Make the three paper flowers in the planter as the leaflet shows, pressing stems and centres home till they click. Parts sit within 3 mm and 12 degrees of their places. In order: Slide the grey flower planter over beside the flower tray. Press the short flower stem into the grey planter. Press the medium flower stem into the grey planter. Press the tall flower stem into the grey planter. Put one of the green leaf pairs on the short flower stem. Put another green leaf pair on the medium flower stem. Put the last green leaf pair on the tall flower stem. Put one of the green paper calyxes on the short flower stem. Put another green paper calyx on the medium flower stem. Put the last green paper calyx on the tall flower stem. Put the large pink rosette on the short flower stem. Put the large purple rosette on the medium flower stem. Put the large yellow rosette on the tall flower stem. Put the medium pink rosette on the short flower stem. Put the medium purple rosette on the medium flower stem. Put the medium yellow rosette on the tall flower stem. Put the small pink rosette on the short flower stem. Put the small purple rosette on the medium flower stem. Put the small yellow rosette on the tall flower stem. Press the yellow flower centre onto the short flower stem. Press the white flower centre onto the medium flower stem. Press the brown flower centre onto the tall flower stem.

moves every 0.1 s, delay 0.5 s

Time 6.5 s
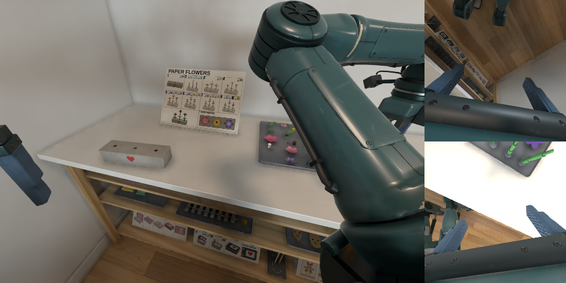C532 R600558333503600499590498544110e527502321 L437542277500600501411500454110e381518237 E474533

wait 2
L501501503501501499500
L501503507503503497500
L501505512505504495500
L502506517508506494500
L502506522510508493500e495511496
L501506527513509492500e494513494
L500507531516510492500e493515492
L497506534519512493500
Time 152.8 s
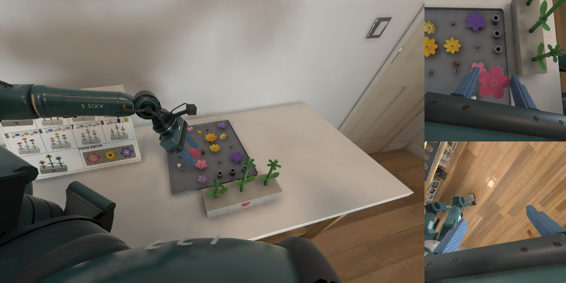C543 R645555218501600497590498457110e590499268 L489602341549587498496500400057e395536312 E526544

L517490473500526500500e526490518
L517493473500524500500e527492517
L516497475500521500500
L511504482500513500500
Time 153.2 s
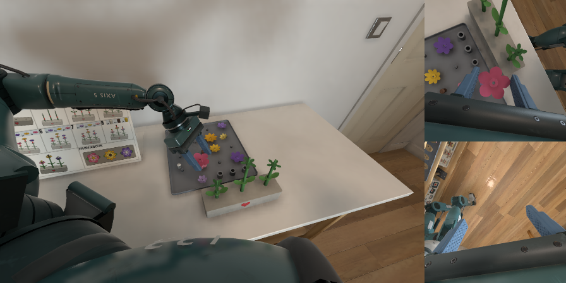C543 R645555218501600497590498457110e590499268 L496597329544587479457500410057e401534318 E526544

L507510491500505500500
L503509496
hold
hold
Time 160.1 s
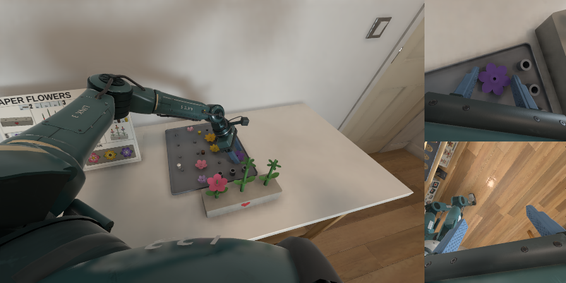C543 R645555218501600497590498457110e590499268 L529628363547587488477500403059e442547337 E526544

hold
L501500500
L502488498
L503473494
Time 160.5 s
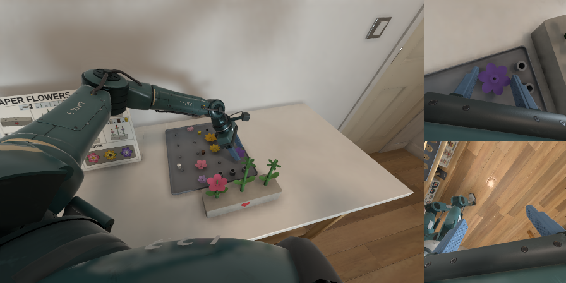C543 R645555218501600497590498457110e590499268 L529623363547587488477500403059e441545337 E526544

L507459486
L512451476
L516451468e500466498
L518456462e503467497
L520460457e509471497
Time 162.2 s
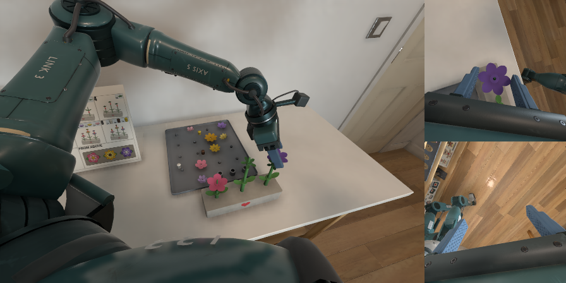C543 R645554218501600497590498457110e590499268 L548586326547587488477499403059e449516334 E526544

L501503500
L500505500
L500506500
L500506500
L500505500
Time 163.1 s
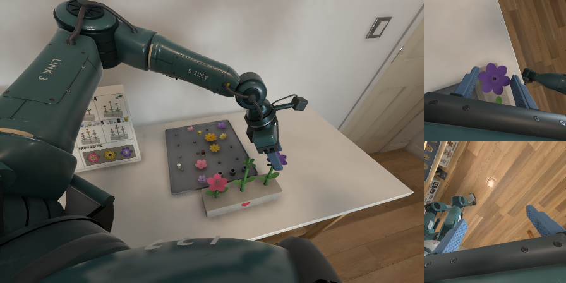C543 R645554218501600497590498457110e590499268 L548588326548587488477499403059e449517334 E526544

L500505500
L500503500
hold
hold
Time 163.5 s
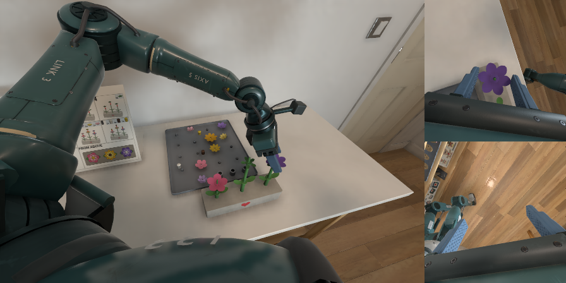C543 R645554218501600497590498457110e590499268 L548591326548587489477500403059e450518335 E526544

L500500500500500500515
L500500500500500500512
hold
hold
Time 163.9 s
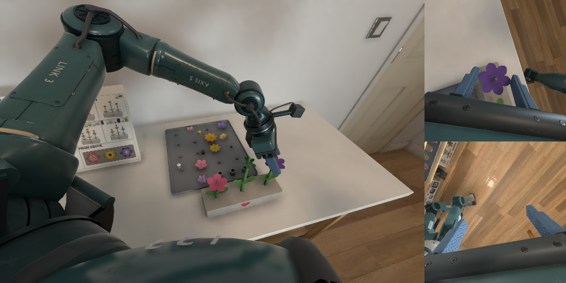C543 R645554218501600497590498457110e590499268 L548593326548587489477500403059e450519335 E526544

L499499501
L491492507500499500500
L481484515500497500500
L471488530500487500500
L466498543499477500500e467492493
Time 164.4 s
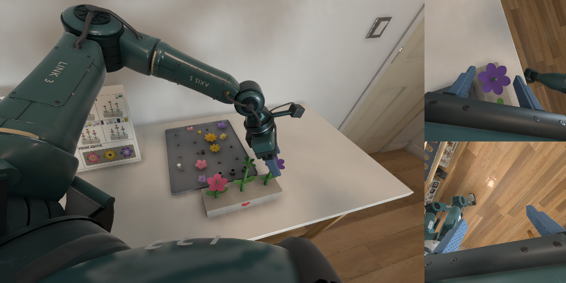C543 R645554218501600497590498457110e590499268 L548593326548587489477500403071e450519335 E526544

L465508551499472500500
L466515553500471500500e476503495
L468520553500471501500e479516499
L469523552500471501500e483523501
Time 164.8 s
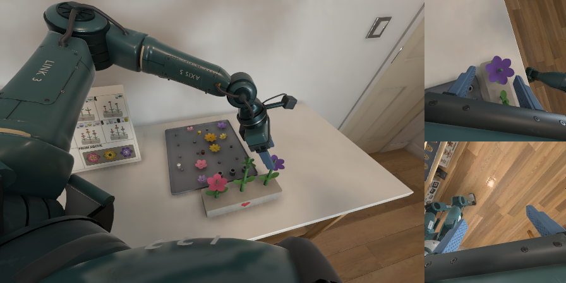C543 R645554218500600497590498457110e590499268 L542588331548587491481500402071e445518334 E526544

L469526552501470500500
L468527551501470500500e492520501
L469528549500471500500e495522502
L469530547500471500500e504518504
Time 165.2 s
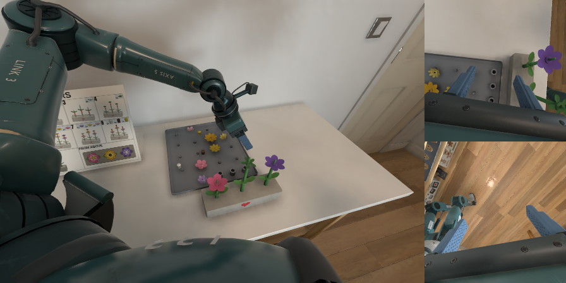C543 R645555218500600497590498457110e590499268 L526593353548587510523499403071e432517332 E526544

L473530543501473500500
L478531537501478500500
L486527524500487500500
L494521511500494501500
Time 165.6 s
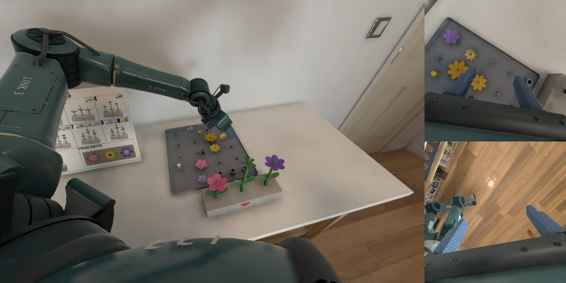C543 R645554218500600497590498457110e590499268 L512604375538587530563499422071e427526332 E526544

L499512503
L500504501501500500500
hold
hold
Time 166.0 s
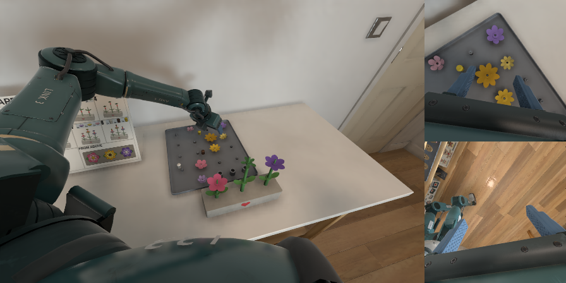C543 R645554218501600497590498457110e590499268 L500618393525587542587499450071e429534334 E526544

L500506499
L500511499
L500513499
L500512499500501500500
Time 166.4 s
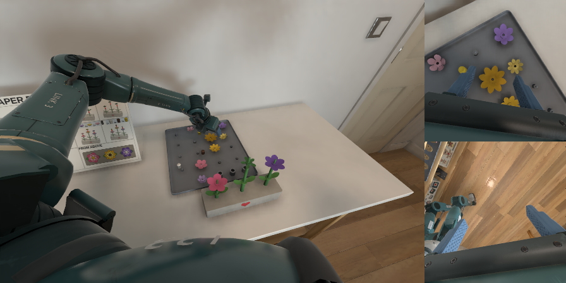C543 R645554218501600497590498457110e590499268 L499622394524587543588500452071e431537335 E526544

L500510499
L500507500
L500505500
L500503500
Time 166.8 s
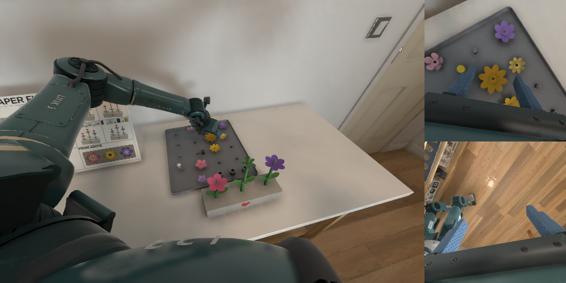C543 R645554218501600497590498457110e590499268 L499626394524587543588499452071e432539335 E526544

hold
hold
L500501500500500500484
hold
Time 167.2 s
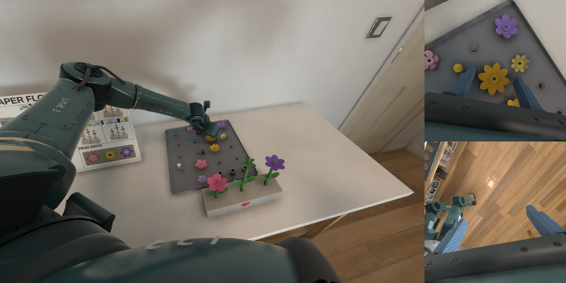C543 R645554218501600497590498457110e590499268 L499629394524587543588499452071e433541335 E526544

L500500500
hold
L500499500
L500497500
L500493500
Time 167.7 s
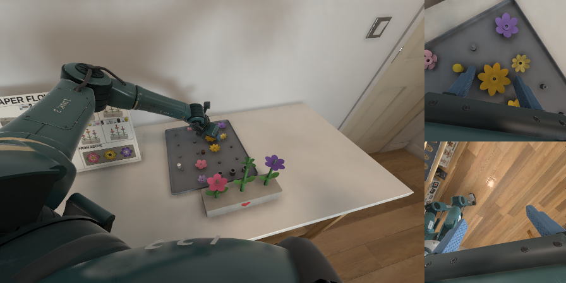C543 R645554218501600497590498457110e590499268 L499630394524587543587499452069e433541335 E526544

L500490500e499491500
L500488500
L501488500
L500491500
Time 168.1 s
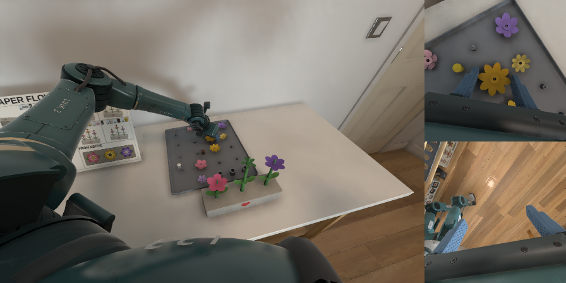C543 R645554218501600497590498457110e590499268 L499629394524587543587499452059e433541335 E526544

hold
L499498500
hold
L500500500
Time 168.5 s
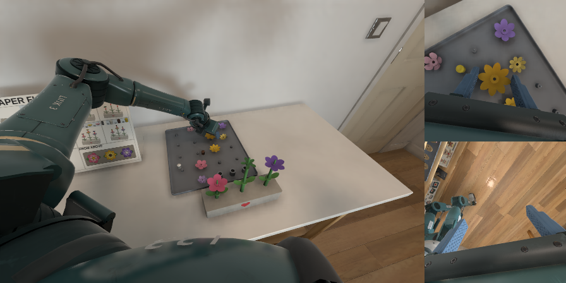C543 R645555218501600497590498457110e590499268 L499625394524587543587500452059e432539335 E526544

L500499499
L502488497500501500500
L503474492500504500500
L508463481500509500500
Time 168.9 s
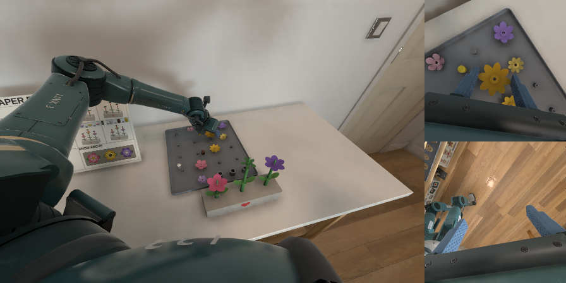C543 R645555218501600497590498457110e590499268 L499623394524587543587499452059e431538335 E526544

L512460470499512500500
L515460462499514500500e485480492
L516463458500515500500e488480492
L517466454500516500500
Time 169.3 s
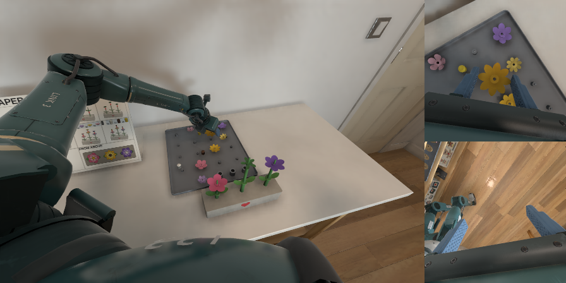C543 R645555218501600497590498457110e590499268 L500620393525587542587499450059e431537334 E526544

L518469452499516500500
L518472452499515500500
L519473451499515500500
L519474449500516500500e503485497
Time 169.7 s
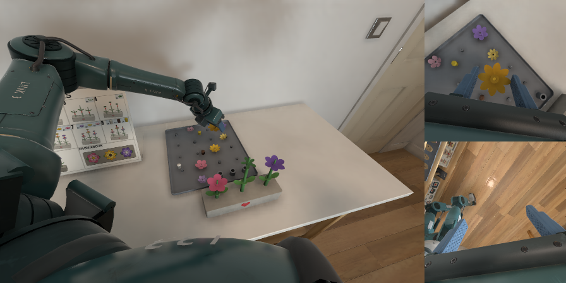C543 R645555218501600497590498457110e590499268 L505602379532587537576499435059e424528331 E526544

L519475449500516500500
L518477448499515500500
L518479448499515500500
L517485453500513500500
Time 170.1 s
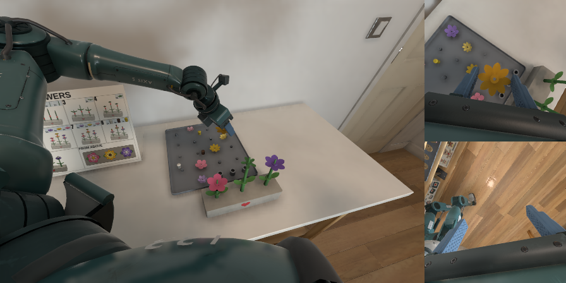C543 R645554218501600497590498457110e590499268 L513589359540587529559499420059e420522328 E526544

L514492461500509500500e517487502
L509502474499505500500
L505509487499502500500
L502508495
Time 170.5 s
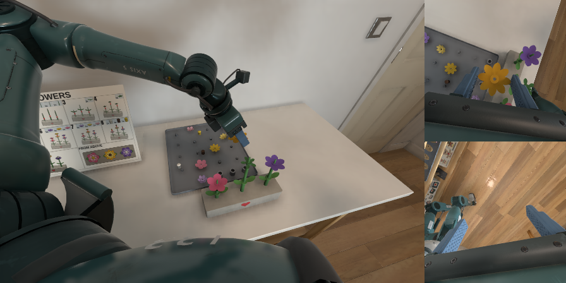C543 R645554218501600497590498457110e590499268 L521578336545587519539499408059e422516327 E526544

hold
hold
hold
L500501500
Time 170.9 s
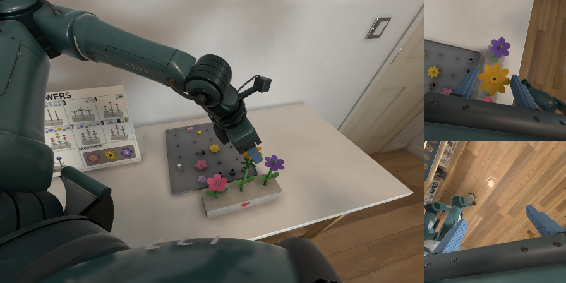C543 R645555218501600497590498457110e590499268 L527576322547587513528499404059e428511329 E526544

L499502501501501500500
L499504501
L500505500
L500505500
L500505500
L500506500
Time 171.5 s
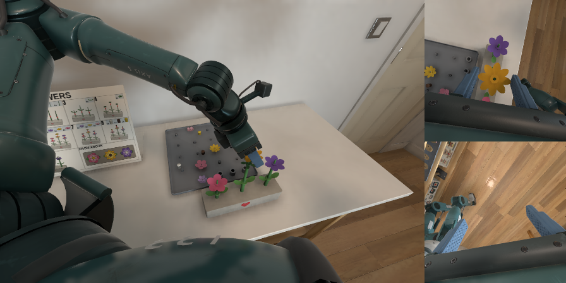C543 R645555218501600497590498457110e590499268 L527578321547587513528499404059e429512329 E526544

L500506499
L500506500
L500505500
L500505500
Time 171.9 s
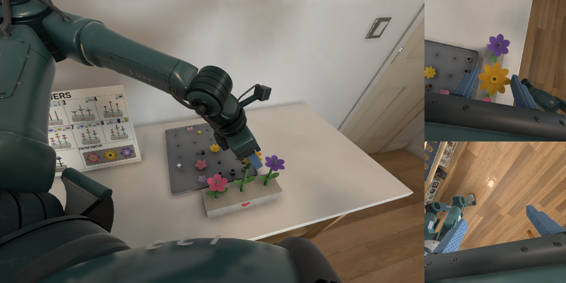C543 R645555218501600497590498457110e590499268 L527580322547587513527500404059e429513330 E526544

L500505500
L500504500
hold
hold
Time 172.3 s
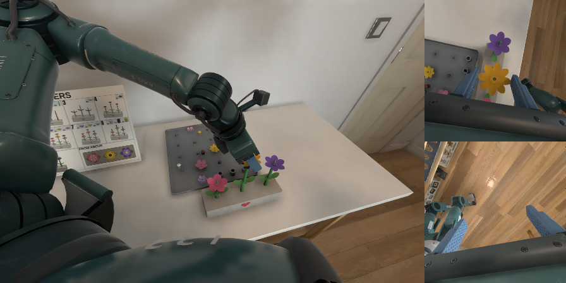C543 R645555218501600497590498457110e590499268 L527582321547587513527500404059e430514330 E526544

hold
L500500500500500500514
L500500500500500500513
hold
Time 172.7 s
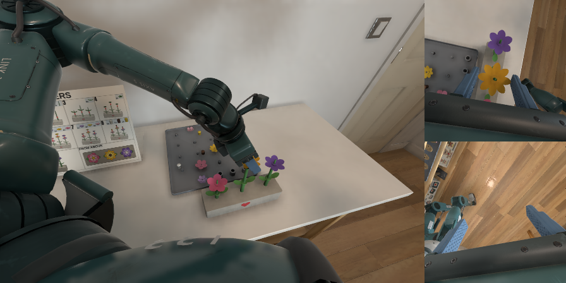C543 R645555218501600497590498457110e590499268 L527584322547587513527500404059e430516331 E526544

hold
L495495501
L486486502
L475486509500504500500
L465498522500510500500e453513482
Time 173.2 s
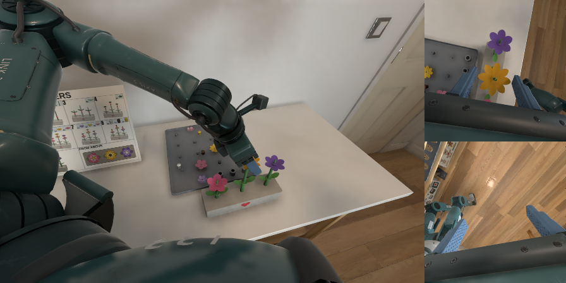C543 R645555218501600497590498457110e590499268 L527584321547587513527500404071e430516331 E526544

L461513532500515500486
L464524536500517500500
L469532535500518500500
L473538533500518500500
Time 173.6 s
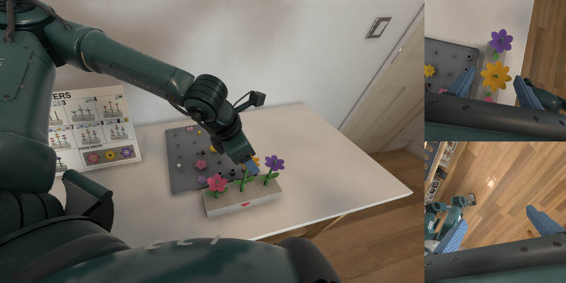C543 R645555218500600497590498457110e590499268 L524582322547587513527500404072e426515329 E526544

L475542531500518501500
L477546529501518501500
L482546524501517500500e509515508
L487544516501514500500e513513510
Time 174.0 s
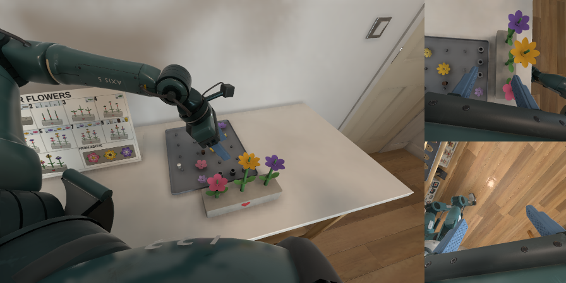C543 R645554218501600497590498457110e590499268 L509585334549587503508499400058e408524322 E526544

L492538510501510500500
L496528504501505500500
L499517501
L500507500
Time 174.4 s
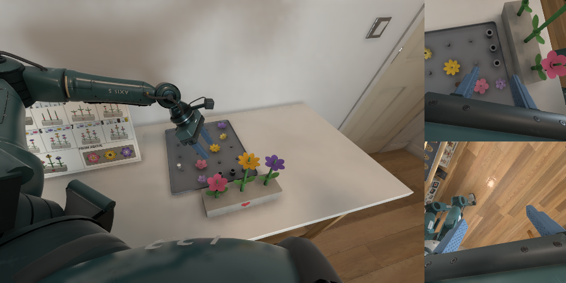C543 R645554218501600497590498457110e590499268 L498604347548587490481499402058e406533322 E526544

hold
hold
L500505500
L499511500
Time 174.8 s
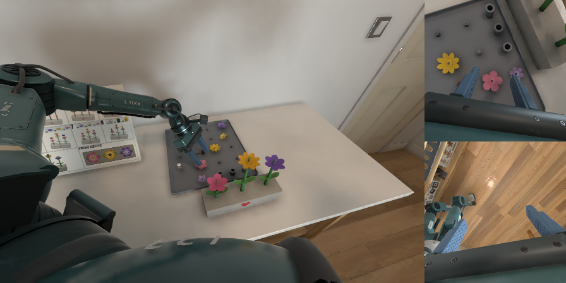C543 R645554218501600497590498457110e590498268 L494620352546587483466499406058e410539325 E526544

L499513500
L499511501
L500509500
L500507500
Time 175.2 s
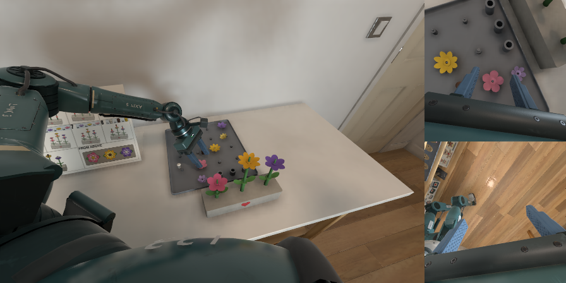C543 R645554218501600497590498457110e590499268 L494622352546587483466500406058e411540325 E526544

L500505500
L500503500
hold
hold
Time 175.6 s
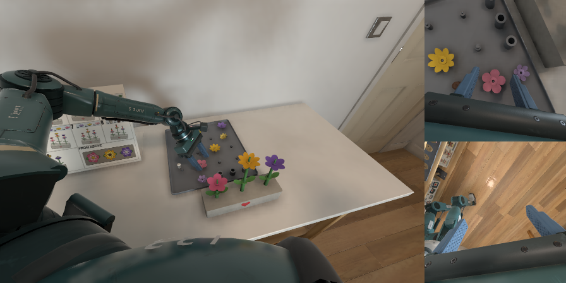C543 R645554218501600497590498457110e590498268 L493626352546587483466500406058e412542326 E526544

L500500500499500500484
hold
hold
hold
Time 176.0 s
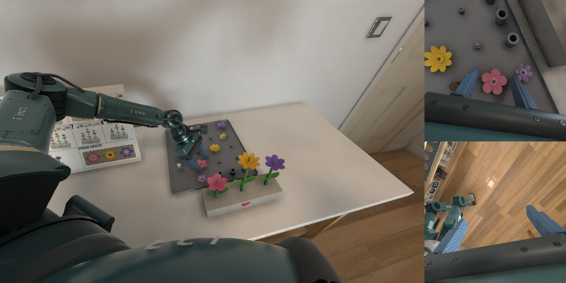C543 R645554218501600497590498457110e590498268 L493629352546587483466500406058e413543326 E526544

L500499500
L500497500
L500494500
L500490500
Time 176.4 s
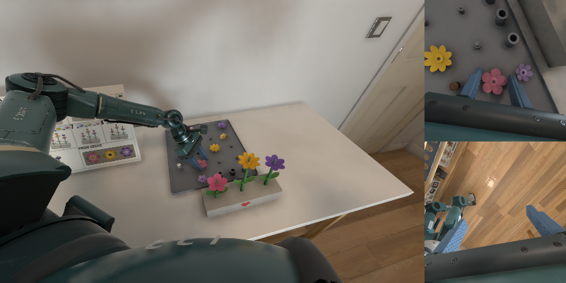C543 R645554218501600497590498457110e590498268 L493629352546587483466499406046e413543326 E526544

L500487500
L500488500
L500491500
L500495500
hold
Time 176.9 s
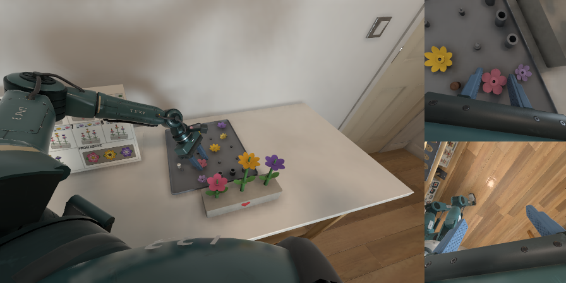C543 R645554218501600497590498457110e590498268 L493628352546587483466499406046e412542326 E526544

hold
hold
L502488495
L505476488
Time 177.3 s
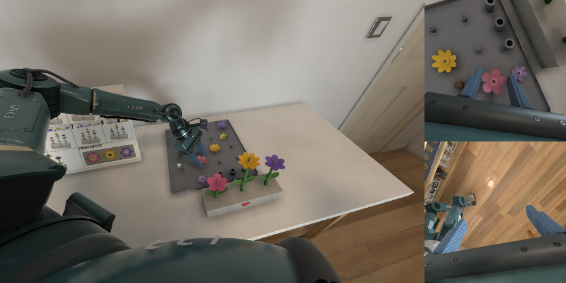C543 R645554218501600497590498457110e590499268 L493623352546587483466499406046e411540325 E526544

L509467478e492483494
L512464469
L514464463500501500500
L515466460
